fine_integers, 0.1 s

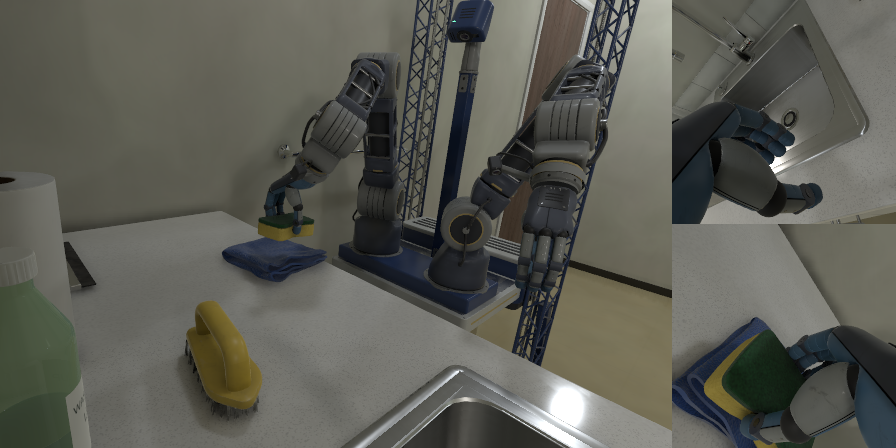R 640 -17 1012, 0 0 -100, 16 -99 0, 47, tips 13 6 105, 18 66 106, 3 65 105, -11 62 103. L 559 407 1048, 0 0 -100, -94 -35 0, 40, tips 13 -13 105, 18 -66 105, 3 -66 105, -11 -66 102. Camera 1083 568 1245, -68 -67 -30, -72 69 7
63998,-1661,101212,-31277,-2539,-48,4678,1323,635,10467,1798,6606,10564,323,6541,10542,-1092,6226,10257,55937,40690,104842,25768,-17917,-35,4035,1267,-1272,10453,1758,-6576,10536,310,-6558,10528,-1092,-6601,10202

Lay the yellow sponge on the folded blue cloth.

62427,-5256,99536,-31405,-1468,39,3080,1303,1586,10459,1799,6269,10552,383,6417,10509,-1062,5969,10191,55940,40701,104840,25775,-17922,-39,4028,1261,-1284,10454,1729,-6604,10511,296,-6599,10527,-1091,-6606,10198
